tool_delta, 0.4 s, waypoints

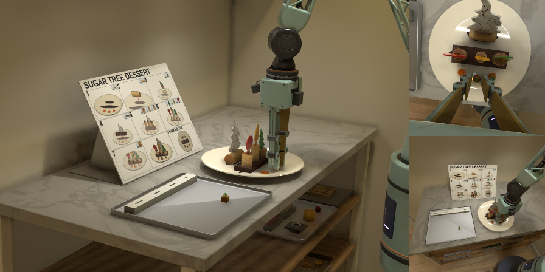R 230 568 1880, 0 100 0, 47 -1 88, 30. Base. Camera 608, 1 26 97, 100 -4 0

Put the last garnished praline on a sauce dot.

R500500497500500500495 B500500500
